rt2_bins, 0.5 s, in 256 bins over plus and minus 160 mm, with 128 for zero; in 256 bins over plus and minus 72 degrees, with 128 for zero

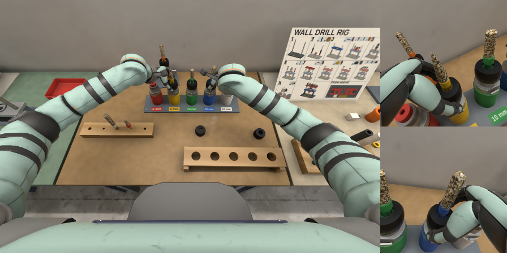R 573 -89 922, 23 40 -89, 87 -49 1, 50, tips 11 7 104, 20 70 106, 5 70 106. L 573 78 923, -2 -46 -89, -100 1 2, 50, tips 14 -7 105, 20 -70 106, 5 -70 105. Base. Head 0 56. Camera 106 1 1395, 49 0 -87, 0 -100 0

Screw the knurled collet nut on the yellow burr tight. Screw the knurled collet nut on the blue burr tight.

0 129 127 128 129 129 222 118 129 132 128 128 124 128 128 123 128 128 127 129 128 127 227 121 127 124 128 128 132 128 128 132 128 128 128 128 128 128
